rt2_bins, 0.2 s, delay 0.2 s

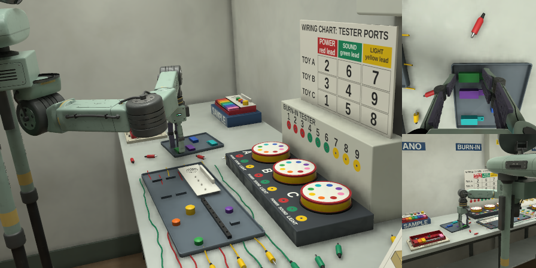R 631 109 32, 0 0 -100, -14 99 0, 54. Base. Camera 420 -1267 522, 20 93 -31, 97 -24 -9

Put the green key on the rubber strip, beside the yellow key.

0 128 128 128 128 128 130 172 128 128 128
